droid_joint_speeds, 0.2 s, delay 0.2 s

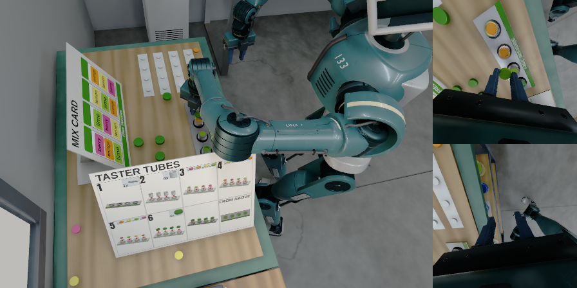R joints 91 53 -107 114 -96 75 116, 405 -218 95, -1 0 -100, -81 -59 0, 41. L joints 100 27 -114 95 -82 71 -38, 470 103 119, 0 0 -100, -97 23 0, 24. Torso joints 429. Base. Camera 337 682 945, 5 -50 -86, -97 -24 9

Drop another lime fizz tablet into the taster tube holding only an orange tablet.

[0.00, 0.00, 0.00, 0.00, 0.00, 0.00, 0.00, 0.63, -0.11, -0.10, -0.03, -0.11, -0.04, -0.04, -0.02, 0.84, 0.000, 0.000, 0.000, 0.00]
